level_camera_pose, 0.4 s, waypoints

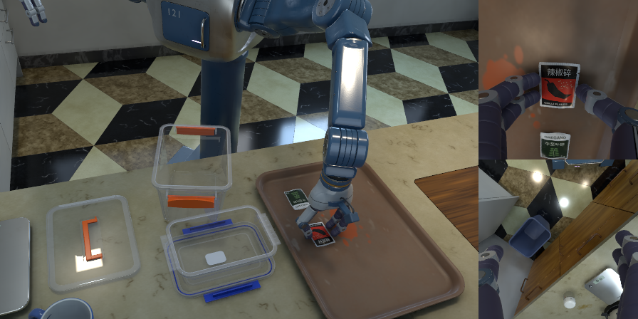R -475 406 933, 0 100 0, 91 0 -43, 126, tips 0 -75 146, 12 74 147, -12 74 147. L 238 703 595, 2 100 0, -94 2 -34, 41, tips 0 29 145, 12 -29 147, -12 -29 147. Camera 723, 5 65 76, 100 -8 0
R381602483500600500591500457126t500500500i500500500m500500500 L559676399502600500406502466041t500500500i500500500m500500500

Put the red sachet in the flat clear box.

L560677399503600501406503466033t500497501i500505500m500505500
